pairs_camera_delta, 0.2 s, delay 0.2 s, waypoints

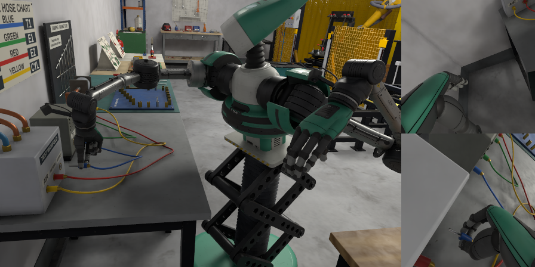R -377 97 947, -7 100 7, -15 -8 99, 10, tips 17 33 125, 25 57 125, 8 58 125, -10 43 56, -22 42 51. L 231 62 647, -5 93 38, 85 -16 51, 96, tips 15 12 123, 21 -106 124, 4 -106 125, -13 -107 122, -28 -104 102. Base. Camera 520, 5 -93 -38

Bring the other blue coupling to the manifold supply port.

R: position x=-9 y=+0 z=-2 rotation rx=+0.1 ry=+0.4 rz=+1.2 grip=-10 thumb thumb_x=+3 thumb_y=+32 thumb_z=-14 index index_x=-4 index_y=-16 index_z=-6 middle middle_x=-2 middle_y=-14 middle_z=-7 ring ring_x=+0 ring_y=-1 ring_z=+0 little little_x=+1 little_y=-1 little_z=+1 | L: position x=+0 y=-1 z=+0 | base forward=+0 left=+0 turn_left=+0.0
